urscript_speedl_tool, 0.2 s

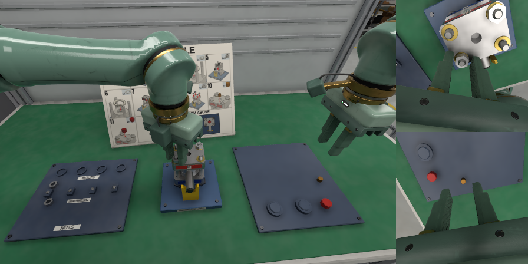R 294 290 285, 0 100 0, -8 0 100, 30. L -50 317 271, 0 100 0, 86 0 -51, 24. Base. Camera 431, 0 67 75, 100 0 0

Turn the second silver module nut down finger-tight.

speedl(in_tool([0.000, 0.000, 0.000, 0.00, 0.00, 0.00]), a=5) # right
rq_move(186) # right
speedl(in_tool([0.003, -0.002, 0.005, 0.00, 0.00, 0.02]), a=5) # left
rq_move(194) # left
set_base([0.000, 0.000, 0.00])
